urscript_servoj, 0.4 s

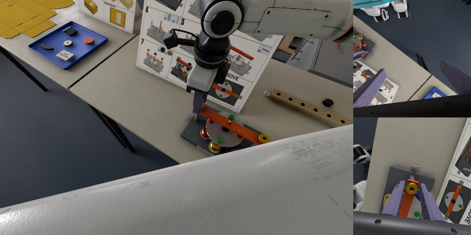R joints 84 42 -85 118 86 -93 -155, 384 -147 115, 0 0 -100, 78 -62 0, 35. L joints 143 31 -102 77 -48 116 -129, 398 190 483, 0 0 -100, 0 100 0, 128. Torso joints 407. Base. Head -14 60. Camera 135 -16 509, 49 -12 -87, -24 -97 0
servoj([1.4644, 0.7273, -1.4767, 2.0647, 1.5091, -1.6310, -2.7104]) # right
rq_move(186) # right
servoj([2.5027, 0.5426, -1.7809, 1.3366, -0.8360, 2.0176, -2.2587]) # left
rq_move(0) # left
set_torso([0.407])
set_base([0.000, 0.000, 0.0000])
set_head([-0.2374, 1.0472])

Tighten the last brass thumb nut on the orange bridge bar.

servoj([1.4629, 0.7272, -1.4741, 2.0619, 1.5126, -1.6320, -2.8911]) # right
rq_move(255) # right
servoj([2.5022, 0.5417, -1.7811, 1.3363, -0.8365, 2.0169, -2.2590]) # left
set_base([0.000, 0.000, -0.0004])
